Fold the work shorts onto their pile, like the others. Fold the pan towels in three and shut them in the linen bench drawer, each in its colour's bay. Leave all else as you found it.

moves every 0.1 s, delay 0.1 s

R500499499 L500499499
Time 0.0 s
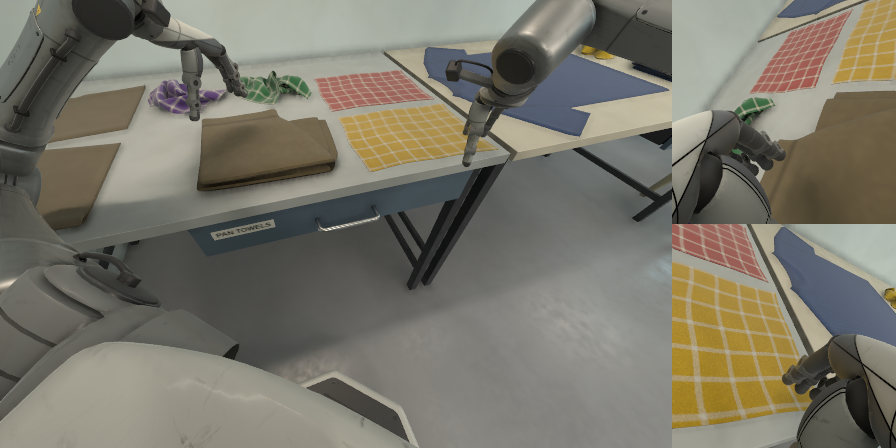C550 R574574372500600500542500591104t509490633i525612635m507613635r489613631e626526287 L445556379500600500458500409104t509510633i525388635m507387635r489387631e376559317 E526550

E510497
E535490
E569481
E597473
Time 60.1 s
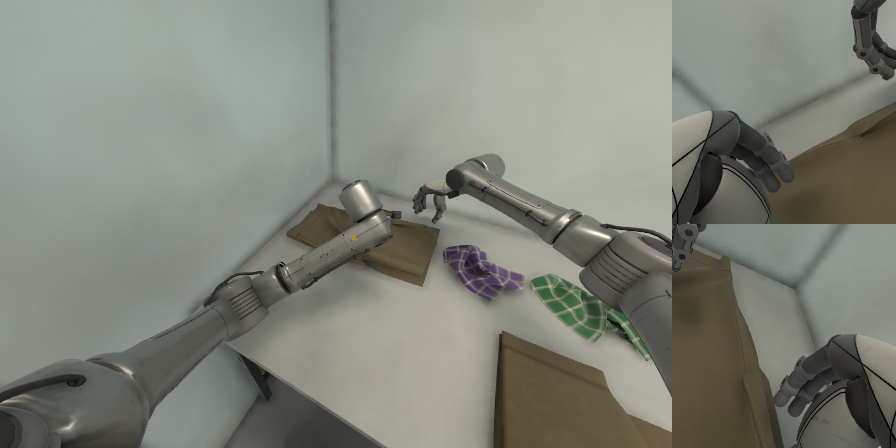C540 R577626415500600500446500584048t513518634i525583635m506583635r489583631e615572309 L525623399501598518489518402048t513481634i525417635m507417635r489416632e453613319 E509540

hold
R494499497500501500500t501504500i500497500m500497500r500496500 L496500500t501494500i500504500m500503500r500504500
R489499496501502500500t501508500i500493500m500493500r500493500 L491501502500501500500t502490500i500507500m500507500r500508500
R483500495501503500500t502510500i500490500m500490500r500490500 L486503504499501500500t502488500i500510500m500510500r500510500
R478501493501504500500t502511500i500489500m500489500r500490500 L482504506499502501500t502488500i500510500m500511500r500511500
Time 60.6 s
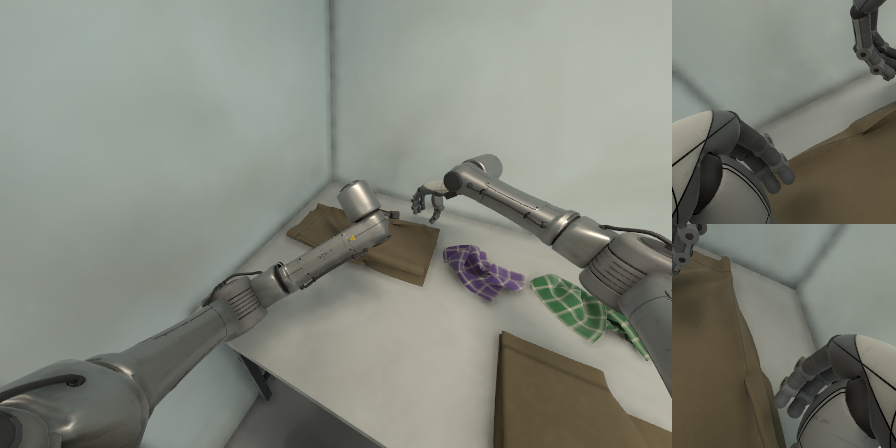C540 R575626414500600500447499585042t514522634i525579635m506580635r489580631e615573309 L523624400501598518489518402040t514476634i525421636m507420635r489420632e452613319 E509540

R473503491501505500500t502510500i500489500m500489500r500489500 L478504507499503501500t502489500i500511500m500511500r500511500
R470504490501505500500t501509500i500489500m500489500r500489500 L476504508499503500500t501491500i500511500m500511500
R468504490501505501500t501508500i500495500m500495500r500495500 L476505508499503500500t501497500i500506500m500505500r500506500
R468504491502506501500t500502500i500496500m500496500r500496500 L475506508499503501500t500498500i500504500m500505500r500504500
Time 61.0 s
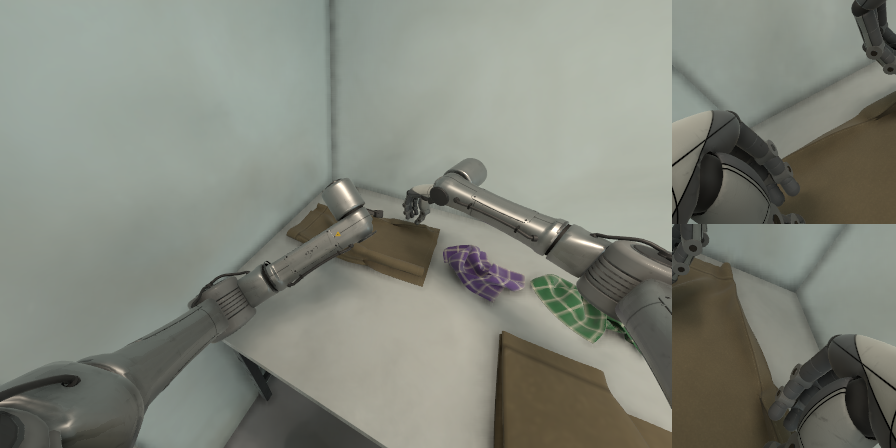C540 R565628411500600502453498588015t516535634i525566636m506566636r489566632e615576308 L515626403501599516485516402012t516463635i525434636m507434635r489434632e446614319 E509540

R469504491502506500500t500503500 L475506507499503501500t500495498i500504498m500501499
R470504490501506500500t500504499i500496499m500497499 L476506507499503501500t500499500i500502500m500501500
R469504490501505501500t500500501i500499500m500499500 L475506508499503501500m500501500e481496501
R469504491501505501500t500501500i500499500m500499500 L475506507499503500500e481495501
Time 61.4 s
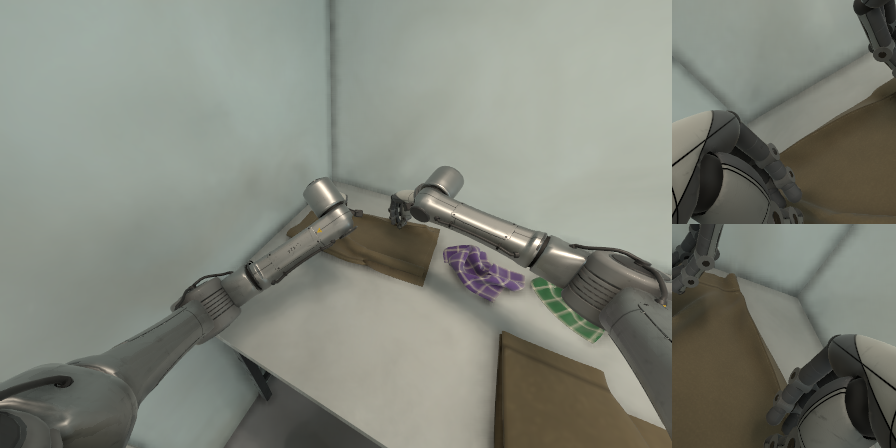C540 R552630408499600504462496592006t517539634i525561635m506562635r489562632e612582309 L505629406500599515480515403004t517459634i525440635m507438635r489438632e438614318 E509540

R469504491501505500500t500507498i499496499m500498499 L475505508499502500500
R469503492501506500500t500501500i500501500m501500500 L475505508499503501500
R469503492502506500500m500501500 L476506507499503501500
R469504492502505500500t499496501i501503501e480509506 L476507507499503500500
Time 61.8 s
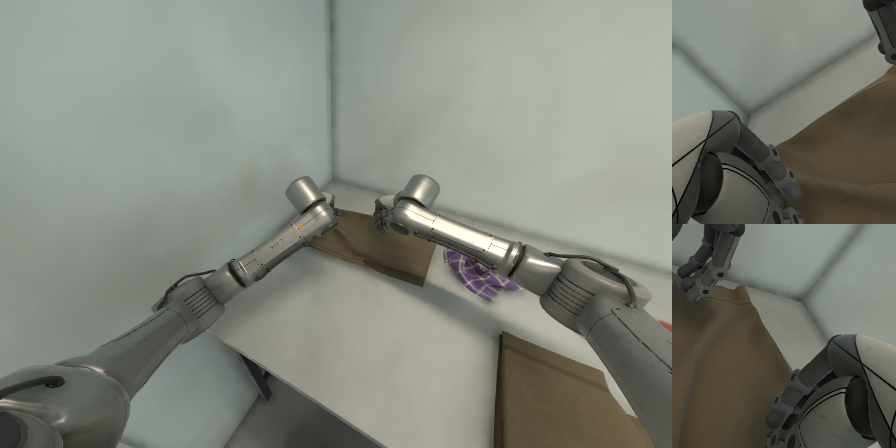C540 R539632404499600505469494595000t517543633i524558635m506560635r489562632e606587310 L494632410500599513476512404005t517461635i525439636m506439635r489438632e430613318 E509540

R469504492501505501500 L475507507499503500500
R470504491501506501500 L475507507499503501500
R473504491501506500500 L477506506499502501500
R476503493501504500500 L481504505499502501500
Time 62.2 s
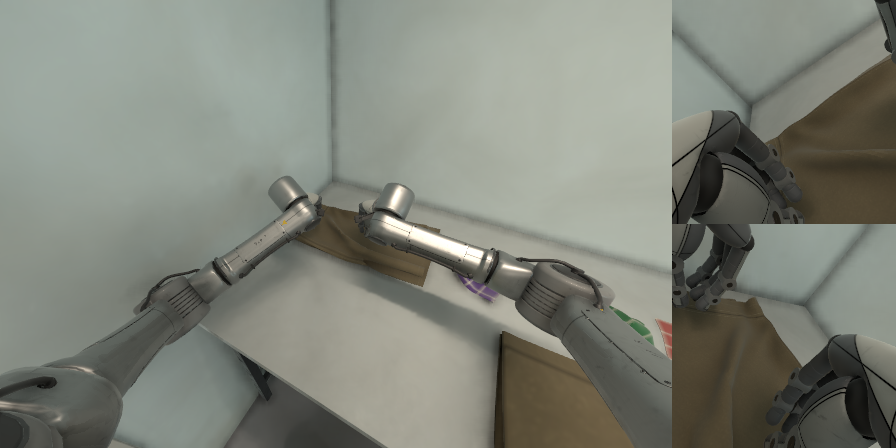C540 R524634400498600508479492597006t517540634i525562636m506561635r489562632e595592312 L482636413499599511471510405005t517461635i525439636m506439635r489438632e422611317 E509540

R482502494501503500500 L486502504
R488502495501502500500 L491501503500501500500
R494500497 L496500501
L499499499
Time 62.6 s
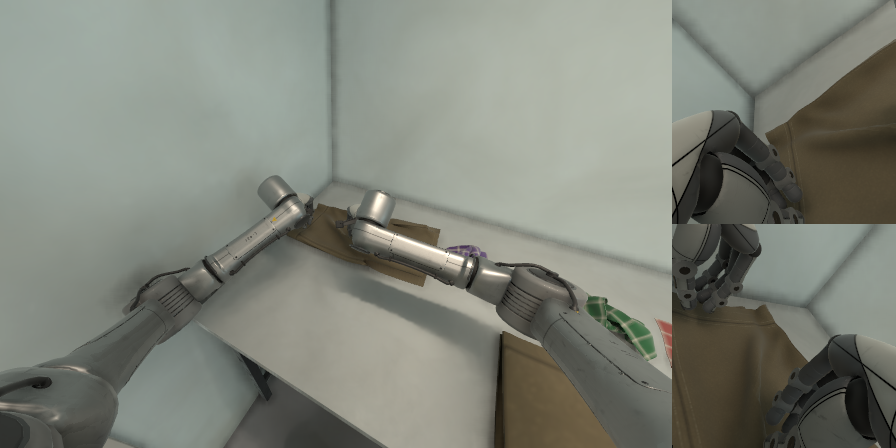C540 R518635399499600509483491598006t517540634i525562636m506561635r489562632e591594312 L477637415499600510469509405005t517461635i525439636m506439635r489438632e420610316 E509540

R501499498
hold
hold
hold
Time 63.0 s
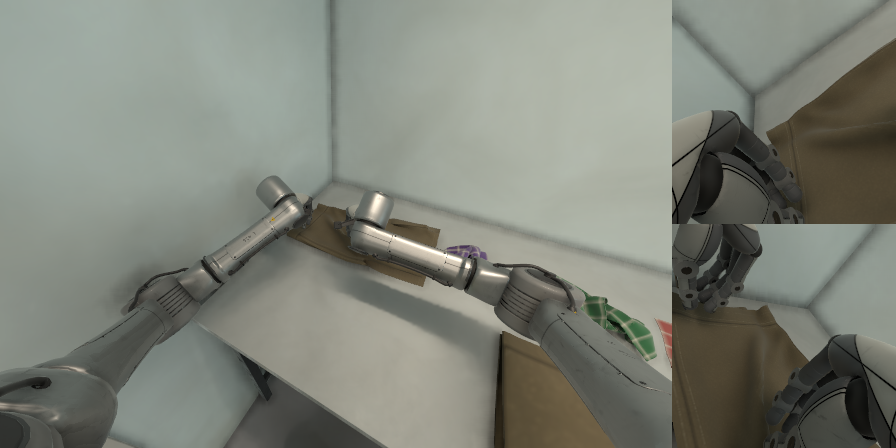C540 R517635398499600509483491598006t517540634i525562636m506561635r489562632e591595312 L477638415499600510469509405005t517461635i525439636m506439635r489438632e419610316 E509540

R501499499 L501499499
R502499499 L502498499
L502498499
R501499499
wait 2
Le508504500
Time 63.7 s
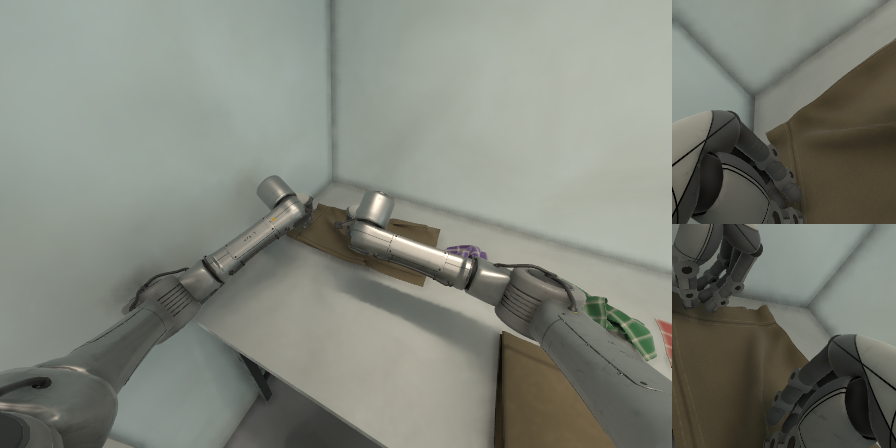C540 R518635398499600509483491598006t517540634i525562636m506561635r489562632e591595312 L477637415499600510469509405005t517461635i525439636m506439635r489438632e420610316 E509540

Le521514496
Le533521493
R501499499 Le539521492
L501499499500500501500e541518492
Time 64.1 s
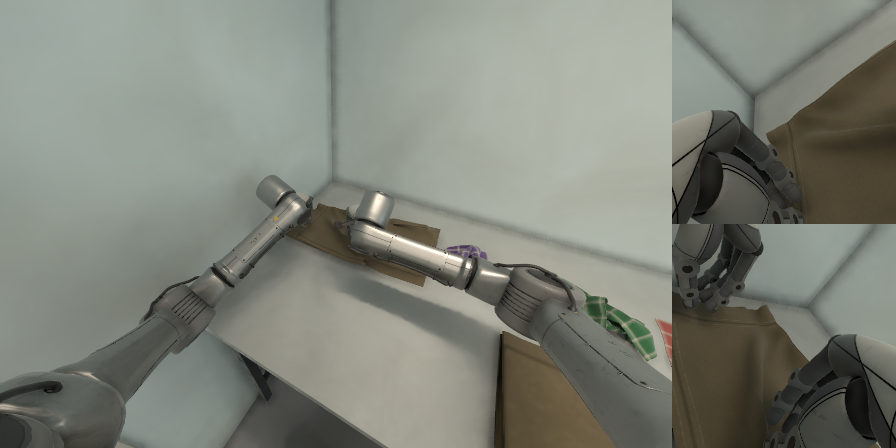C540 R518635398499600509483491598006t517540634i525562636m506561635r489562632e591595312 L477637415500600510469509405005t517461635i525439636m506439635r489438632e427615314 E509540

Le542514493
L501500498e538510494
Le523504497
L500500498
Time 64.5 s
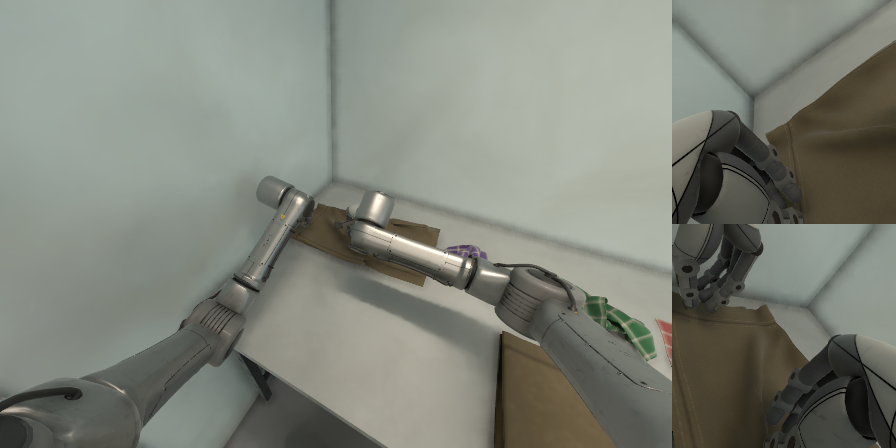C540 R518635399499600509483491598006t517540634i525562636m506561635r489562632e591595312 L477637415500600510469509405005t517461635i525439636m506439635r489438632e443622311 E509540

hold
L500499499
hold
R500500499
R499501498 L500500499
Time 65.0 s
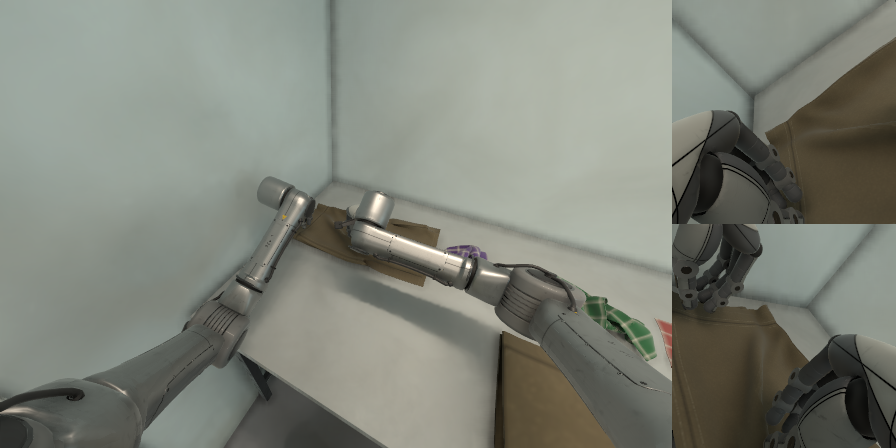C540 R518635399499600509483491598006t517540634i525562636m506561635r489562632e591595312 L477637415499600510469509405005t517461635i525439636m506439635r489438632e444623310 E509540

R498502498 L500501499
R498503497 L500503499
R498504497 L500504498
R497505496 L500505498
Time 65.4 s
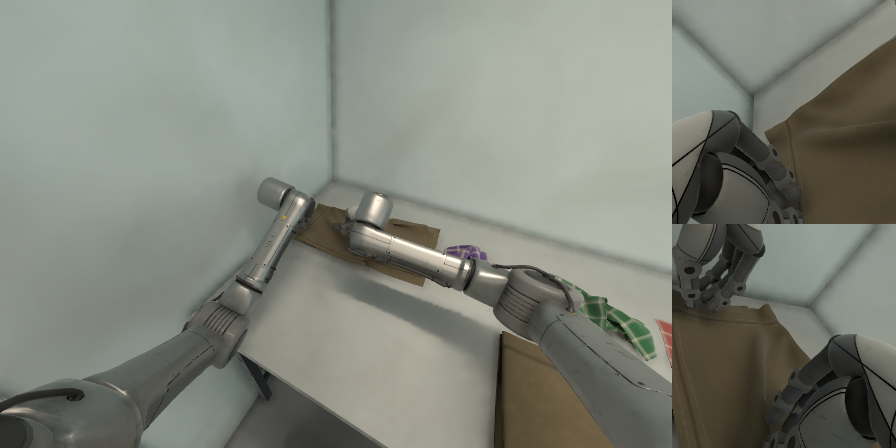C540 R517637398499600509483491598006t517540634i525562636m506561635r489562632e591595312 L477638415499600510469509405005t517461635i525439636m506439635r489438632e444623310 E509540

R496506496 L500505498
R496507496 L500505498
R497507496 L500506498
R497507495 L500506499
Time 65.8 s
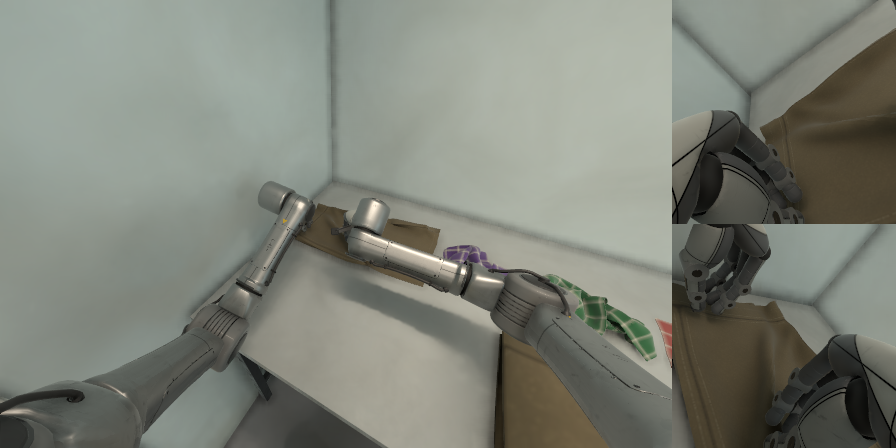C540 R515640397499600509483491598006t517540634i525562636m506561635r489562632e589597311 L477641415499600510469509405005t517461635i525439636m506439635r489438632e444624309 E509540

R497507495 L500506498
R497507496 L500505497
R497507496e498502500 L500505497
R498507495 L499505496
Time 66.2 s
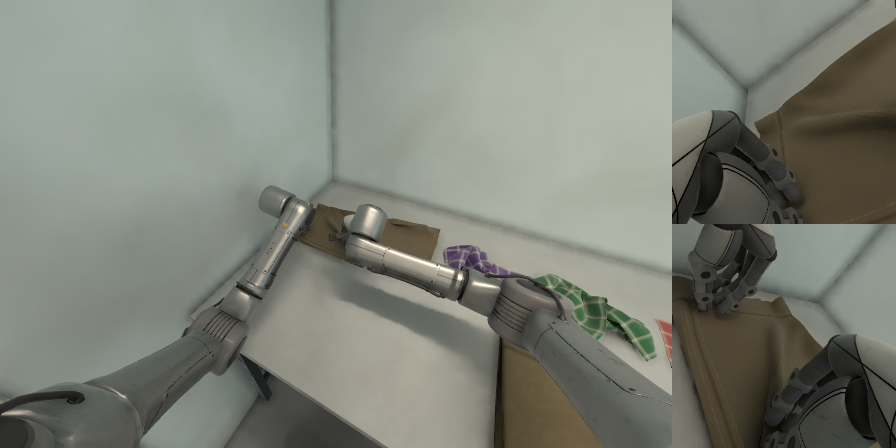C540 R514643395499600509483491598006t517540634i525562636m506561635r489562632e588600310 L477644414499600510469509405005t517461635i525439636m506439635r489438632e444625308 E509540

R498505495 L498505494
R498502494 L497502493
R497500493 L497500493
R497500493 L497499493
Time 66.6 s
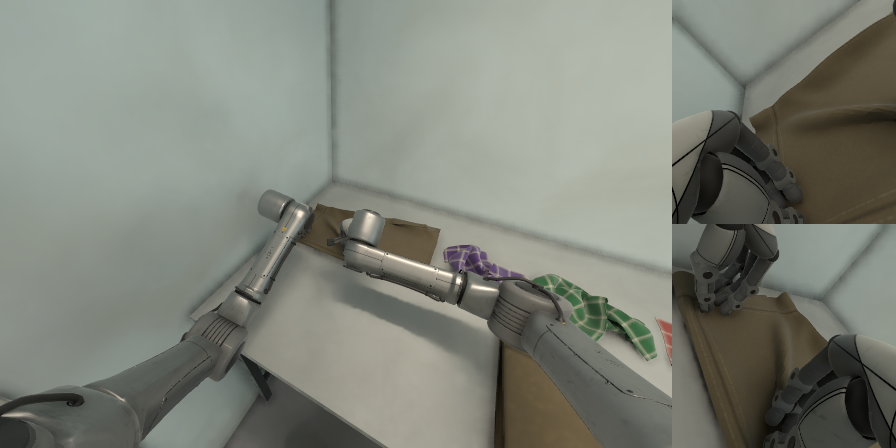C540 R513645394499600509483491598006t517540634i525562636m506562635r489562632e588600309 L476646412499600510469509405005t517460635i525439636m506439635r489438632e444627306 E509540

R497500493 L496499493
R497500492 L496498492
R496499492 L496498491
R496499491 L495499490
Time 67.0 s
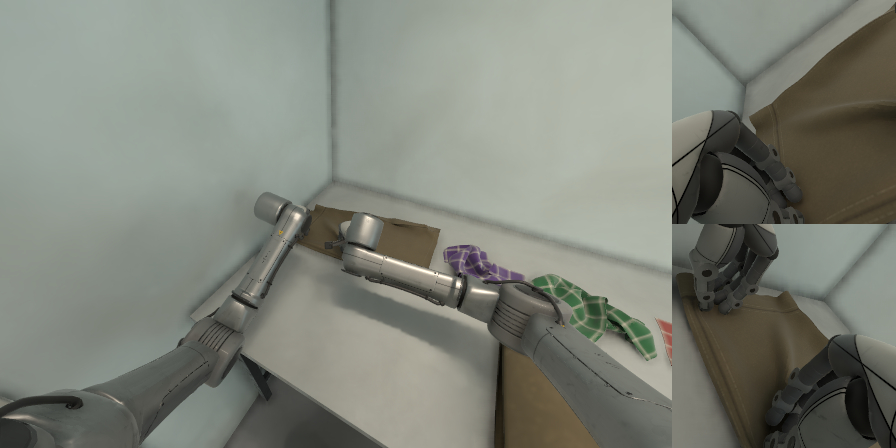C540 R512645391499600509483491598006t517540634i525562636m506562635r489562632e588602309 L474646410499599510469509405005t517460634i525439636m506439635r489438632e442628304 E509540

R496499491 L495499491
R497500493 L496499492
R497499494 L497499493
R498499495 L498499494
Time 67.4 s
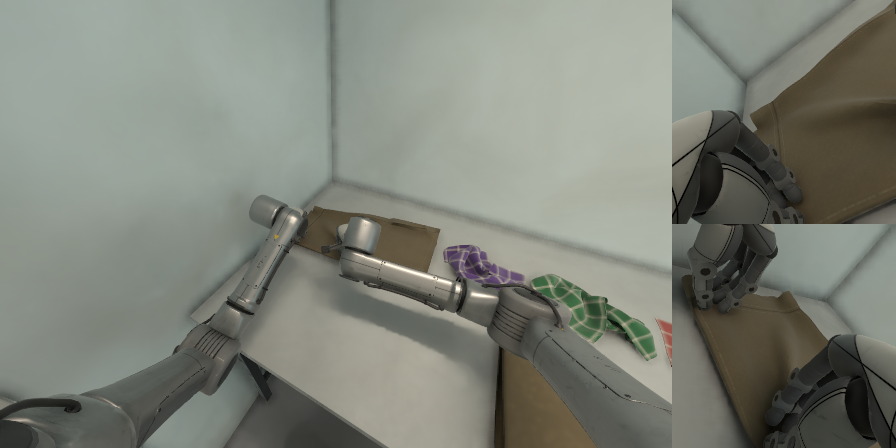C540 R510646388499600509483491598006t517540634i525562636m506562635r489562632e588603308 L472646406499599510469509405005t517460634i525439636m507439635r489438632e441630301 E509540

R499499496m501499500 L499498495
hold
hold
R500499499m500499500
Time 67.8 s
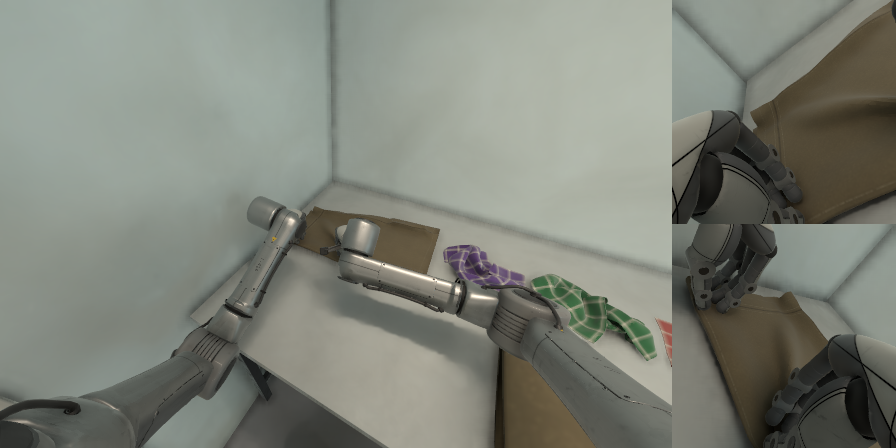C540 R509646387499600509483491598006t517540634i525562636m507562635r489562632e588603308 L472646405499600510469509405005t517460635i525439636m506439635r489438632e440631300 E509540

hold
L500499499
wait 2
L500499499
Rm499499499
hold
L500499499
Rm500499500
hold
Rt500499500i500501500m501500500r500501500 Li500499500m500499500
R501495499t499495500i500505500m500504500r500505500 L500495499t499504500i500496500m500496500r500496500
R502490499t499492500i500508500m500509500r500508500 L501491499t499507500i500492500m500492500r500493500
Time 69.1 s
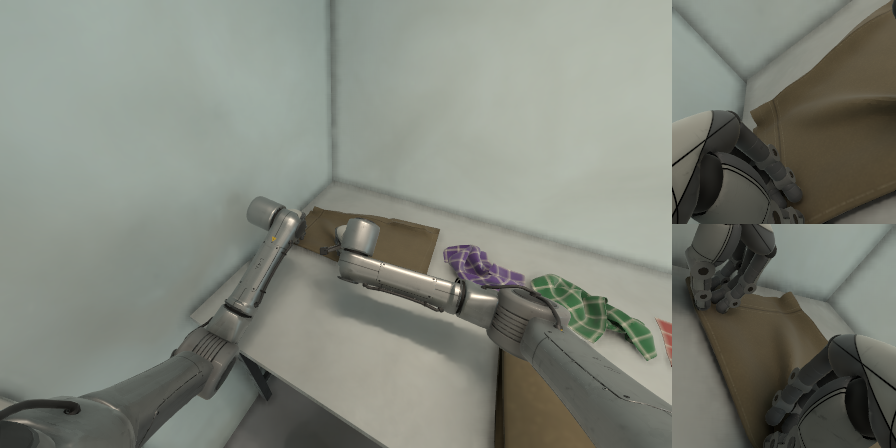C540 R509645387499600509483491598007t517539634i525562636m507562635r489563632e588603308 L471646405499600510469509405006t517460635i525439636m507438635r489437632e440631300 E509540

R503482499t498490500i500510500m500514500r500509500 L502485499t498510500i500490500m500490500r500491500
R504476500t498489500i500511500m500512500r500510500e505486507 L503480499t498511500i500489500m500489501r500491500
R507476501t498489500i500511500m500510500r500510500 L504478500t498511500i500489500m500489501r500490500
R510480502499499500500t498489500i500511500m500509500r500511500 L504481500t498511500i500489500m500489500r500489500
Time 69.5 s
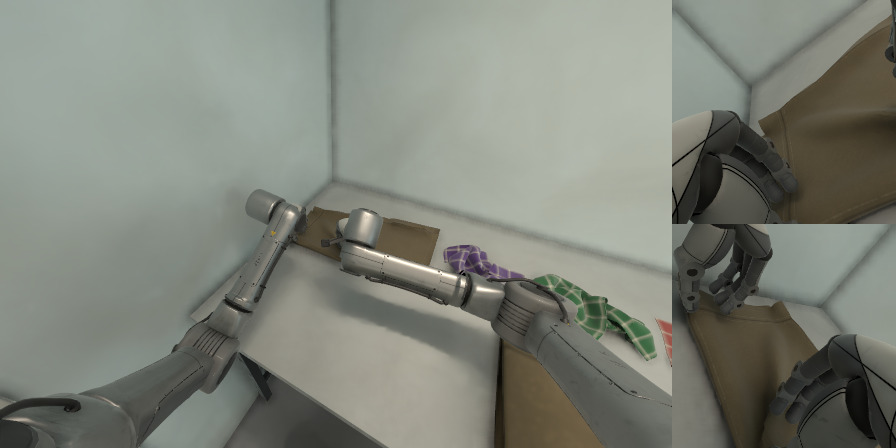C540 R511637387498600509483491598036t514525634i525576636m506577635r489576632e591599310 L472638405499600510469509405033t515474635i525425636m507424636r489425632e440629303 E509540

R513486503499497500500t498489500i500511500m500510500r500512500 L505485500500499500500t498511500i500489500m500489500r500489500
R514490504499495500500t498489500i500511500m500511500r500512500 L506487500500498500500t498511500i500489500m500489500r500488500
R516492504499495500500 L508488499500497500500t499509500i500492500m500492500r500491500
R517492505499495500500 L509489498t499505499
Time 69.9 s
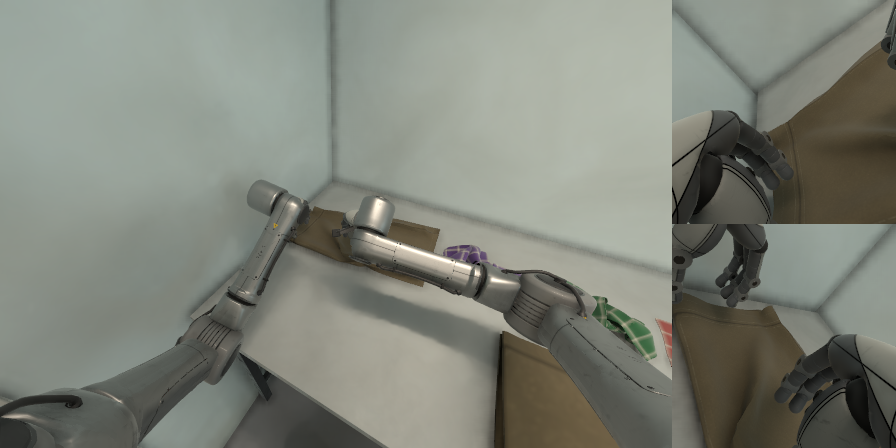C540 R517632389498600507477492597062t512512634i525590636m506590635r489591632e596595310 L475633405499600510472509404060t512487635i525411636m507411636r489411632e443627305 E509540

R519493506499495500500 L509489497500498500500
R520493507499495500500 L510489497500498499500i500499500e502495506
R522493507499496500500 L511491496500498499500e496494507
R524494508499496499500 L512492496500498500500e498494506
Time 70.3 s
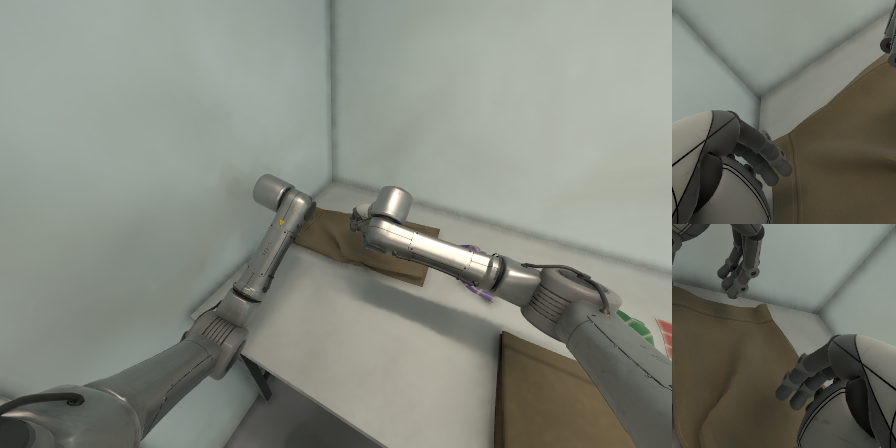C540 R525630393498600506470494595064t512511634i525591636m506591635r489591632e602591310 L479629404499600510475509404063t512489634i525409636m507409636r488409632e443626307 E509540

R526494509499495499500 L514491495500498500500e505496505
R529494509499495500500 L516491495500498499500e505495506
R530494509499495500500 L517493494500498499500e499494507
R530494510499495500500 L517494494500498500500e501494506
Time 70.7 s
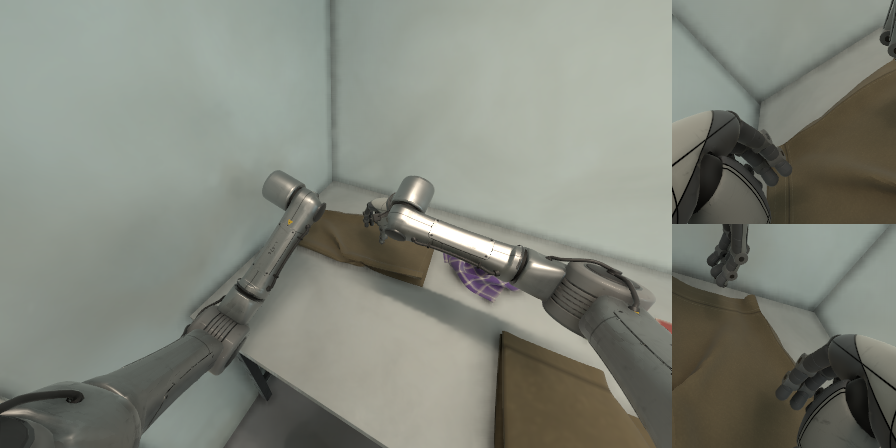C540 R535628396499600504464496593064t512511634i525591636m506591635r489591632e608587309 L484626403500600510477509403063t512489634i525409636m507409636r488409632e444625308 E509540

R532496510499495500500 L518494493500498500500e509496504
R535497511499495500500 L519494493500498499500e508496505
R537496512499495500500 L521496492500498499500e502494507
R538496513499496499500 L521497492500498499500e504495506
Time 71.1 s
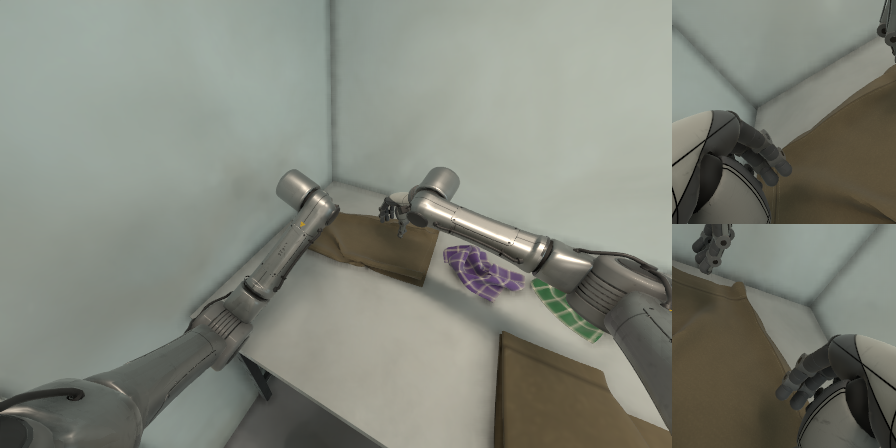C540 R551627402498600502456497590064t512511634i525591636m506591635r489591632e615580307 L494624400500600510481510402063t512489634i525409636m507409636r488409632e445623311 E509540

R540497514499496499500 L521497491500498499500e506495505
R541497514499495500500 L522497490499498499500e504494507
R541497513500496500500 L521498491499498500500e505494507
R537498512500496499500 L520499493500498500500e505494506
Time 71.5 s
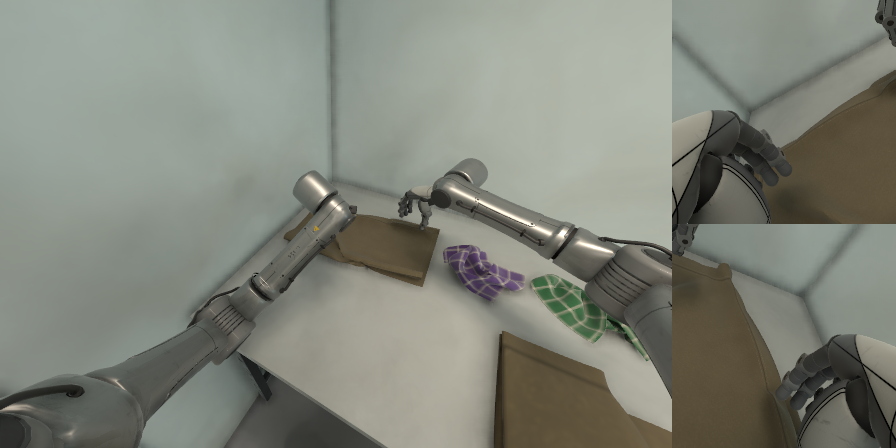C540 R567626408499600501450499587064t512511634i525591636m506591635r489591632e618576307 L502623397500600509484509402063t512489634i525409636m507409636r488409632e447621312 E509540

R528498509500497499500 L516499494e502493506
R519498506500498500500 L510498496e500494506
R510499502 L505499497500500499500e500496504
R504499500 L501499498
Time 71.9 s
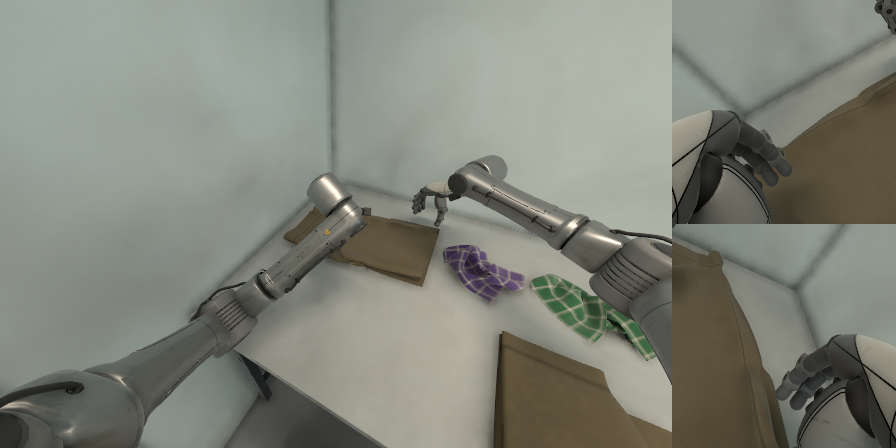C540 R578626412499600500447499585064t512511634i525591636m506591635r489591632e618573307 L508623395500600509485509402063t512489634i525409636m507409636r488409632e447619314 E509540

hold
hold
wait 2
R498499498
R497499498 L498499499
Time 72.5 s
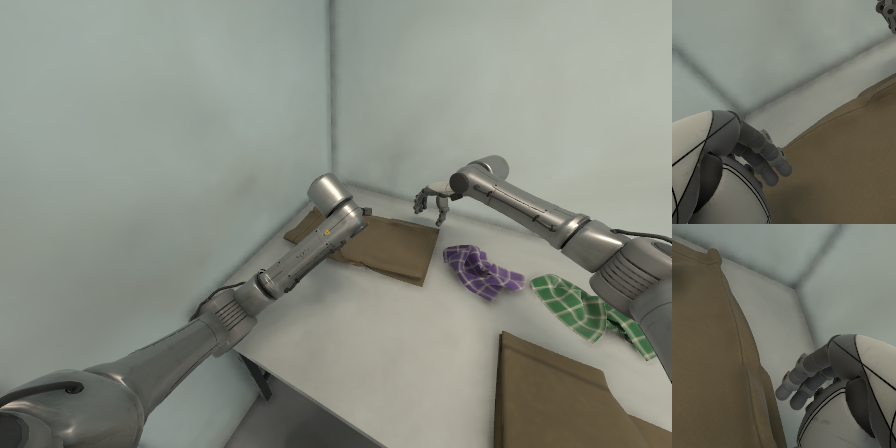C540 R578626412499600500447499585064t512511634i525591636m506591635r489591632e618573307 L509623395500600509486509401063t512489634i525409636m507409636r488409632e447619315 E509540

hold
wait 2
L501499499
L509497497499500499500e504495505
L525493493498501497500e507489510
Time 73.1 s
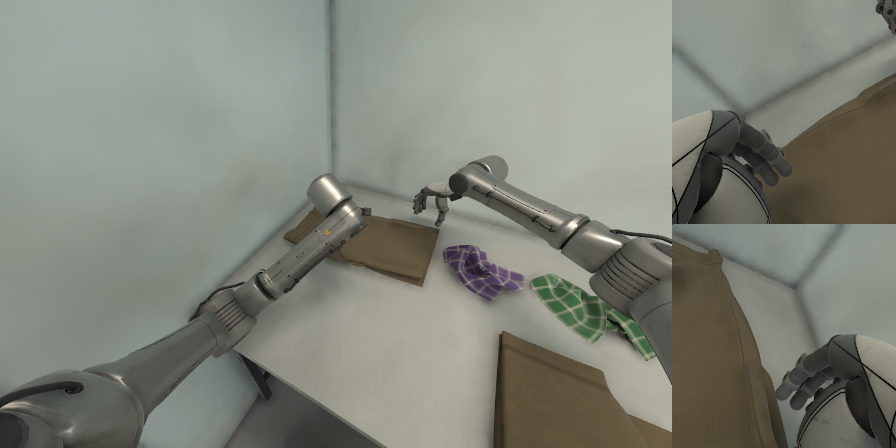C540 R578626412499600500447499585064t512511634i525591636m506591635r489591632e618573307 L509623395500600509486509401063t512489634i525409636m507409636r488409632e447619315 E509540

L545489487497502494500e511481516
L562486479496503492500e515473522
L572486470494503492500e519465526
L574490462491501494500e523458528
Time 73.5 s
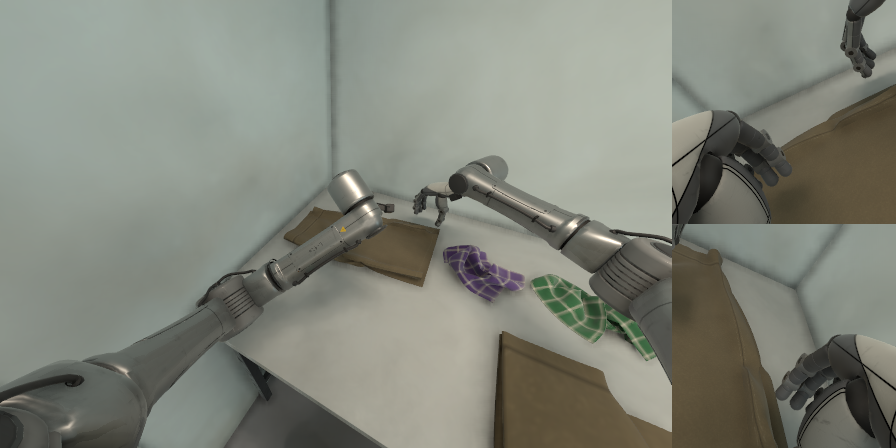C540 R578626412499600500447499585064t512511634i525591636m506591635r489591632e618573307 L527620390508600505484506402063t512489634i525409636m507409636r488409632e452612321 E509540

L569496456489498496500e526450528
L557503454489493499500e526445526
L541510458490488502500e526440523
L523515467492484505500e526439518
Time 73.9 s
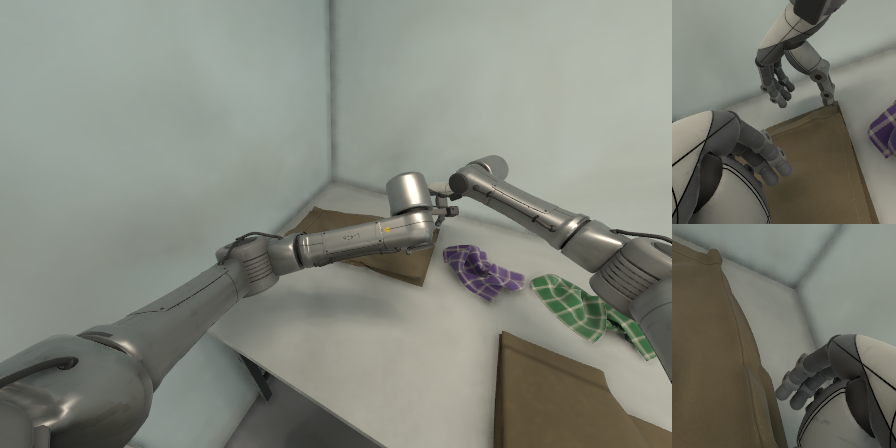C540 R578626412499600500447499585064t512511634i525591636m506591635r489591632e618573307 L556619373513599492487494401063t512489634i525409636m507409636r489409632e462591332 E509540

L506516479495479507500e525438513
L491514491499476508500e523439509
L480509502502475508500e521443505
L475504510505475507500e517451500
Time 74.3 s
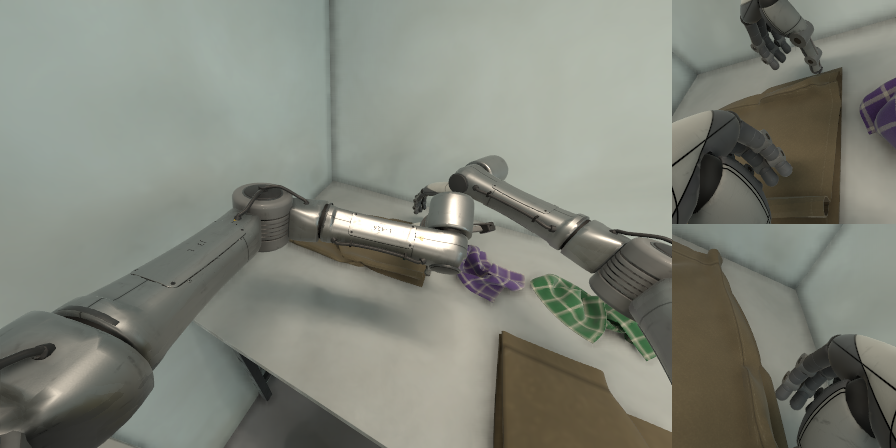C540 R578626412499600500447499585064t512511634i525591636m506591635r489591632e618573307 L561626363507599488518487402063t512489634i525409636m507409636r489409632e472566339 E509540

L474499514506478506500e516462498
L477496513506483505500e512470497
L484496509505488503500e509480497
L492496505503494502500
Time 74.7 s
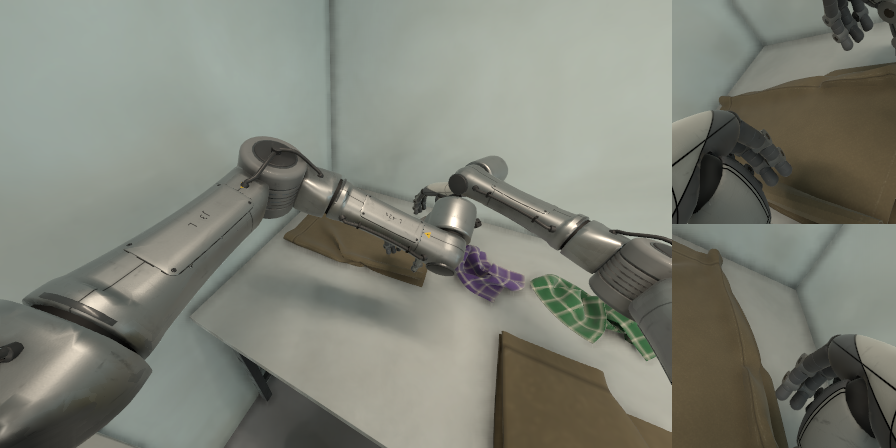C540 R578626412499600500447499585064t512511634i525591636m506591635r489591632e618573307 L550627370500600498551498414063t512489634i525409636m507409636r489409632e478546338 E509540

hold
hold
hold
B503504503
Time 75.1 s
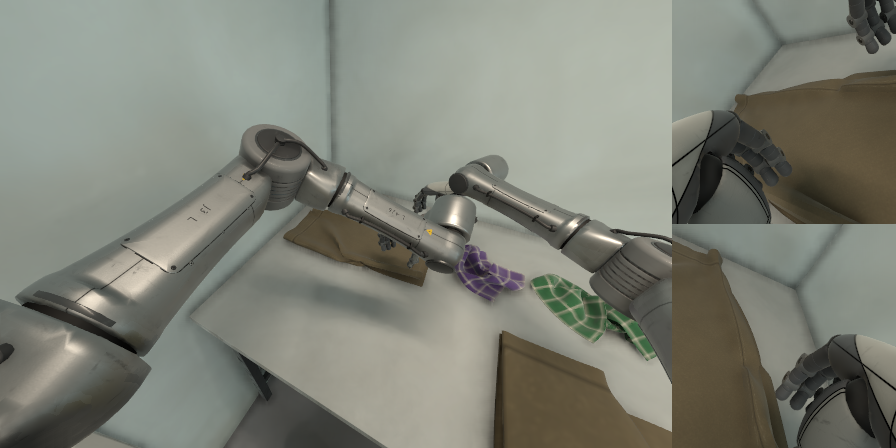C540 R578626412499600500447499585064t512511634i525591636m506591635r489591632e618573307 L549626371499600500553500415063t512489634i525409636m507409636r489409632e478545338 E509540

B509514510
L497499500 B517526518
R494500502499500499500 B522534523
B523535524
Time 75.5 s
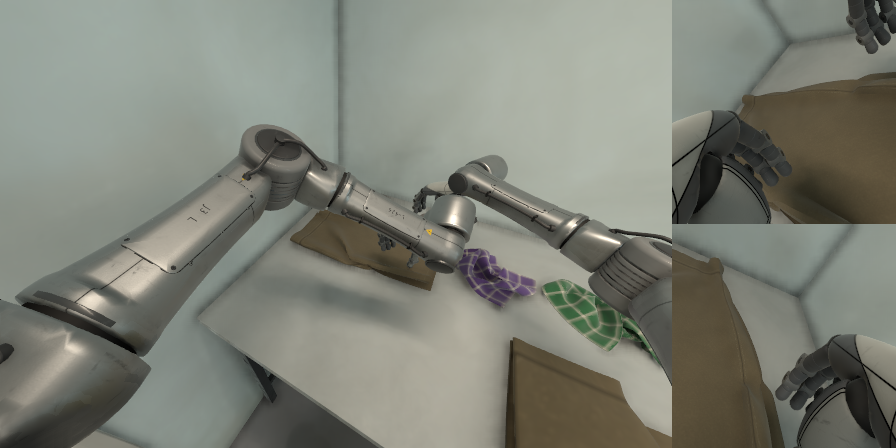C540 R577626413498600501447499585064t512511634i525591636m506591635r489591632e616573309 L548626371498600500553501415063t512489634i525409636m507409636r489409632e476545340 E509540

B518527519
B509513509
hold
hold
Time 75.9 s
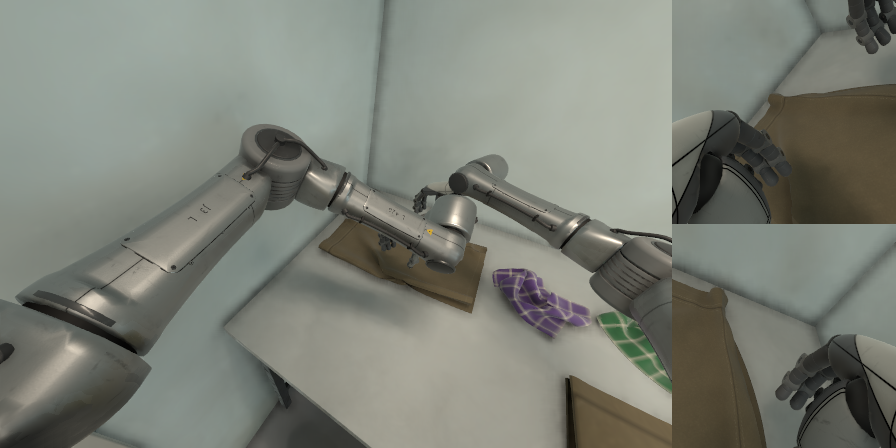C540 R579626411500600499447501585064t512511634i525591636m506591635r489592632e621572305 L550626369500600499553500415063t512489634i525409636m507409636r489409632e481545336 E509540

hold
hold
hold
hold
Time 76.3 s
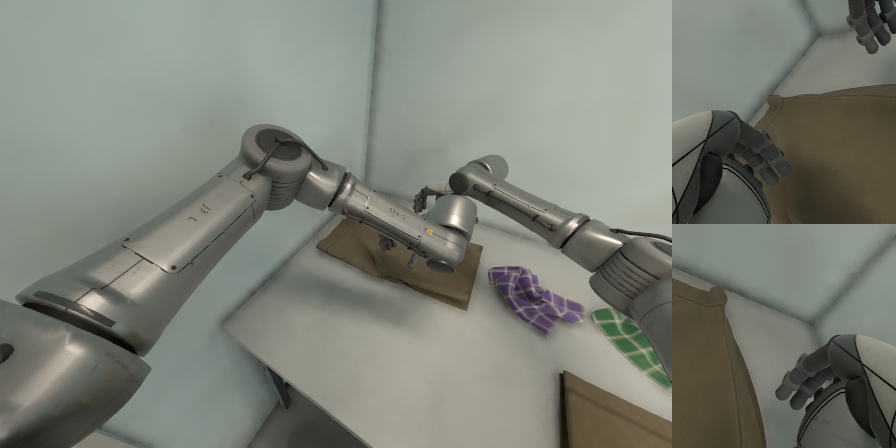C540 R578626412499600500447500585064t512511634i525591636m506591635r489592632e617573308 L549626371499600500553501415063t512489634i525409636m507409636r489409632e478545339 E509540

hold
hold
L499499499
hold
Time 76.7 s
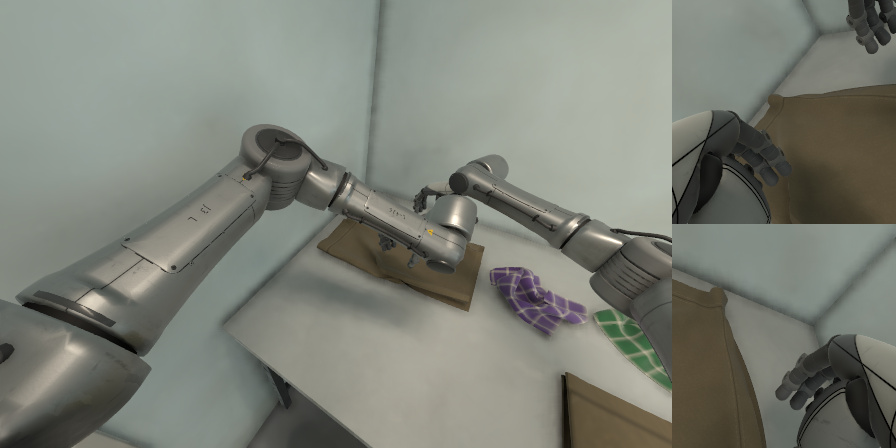C540 R578626412499600500447500585064t512511634i525591636m506591635r489592632e618573307 L549626370499600500553501415063t512489634i525409636m507409636r489409632e478545338 E509540

Re499488504
Re501475506
Re501470505
Re498469507
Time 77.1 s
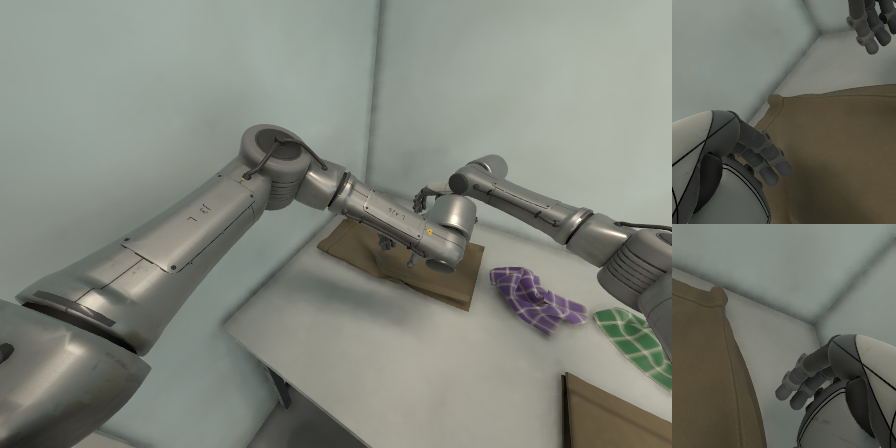C540 R578626412499600500447500585064t512511634i525591636m506591635r489592632e619567308 L549626370499600500553500415063t512489634i525409636m507409636r489409632e478545338 E509540

Re495467507
Re492470508
Re490471509
Re487474509 Le501503499
